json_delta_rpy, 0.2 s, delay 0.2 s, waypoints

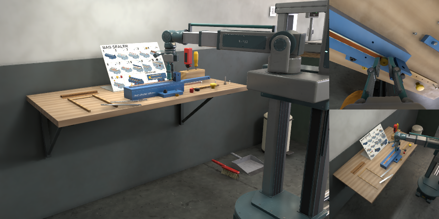R 259 -598 912, 0 0 -100, -85 -52 0, 20. Base. Camera 1324 870 1227, -55 -79 -27, -82 57 -1

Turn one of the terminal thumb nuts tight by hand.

{"arm": {"position": {"x": -0.5, "y": 0.2, "z": 0.8}, "grip": 0.28}, "base": {"forward": -0.5, "left": 0.0, "turn_left": 0.0}}
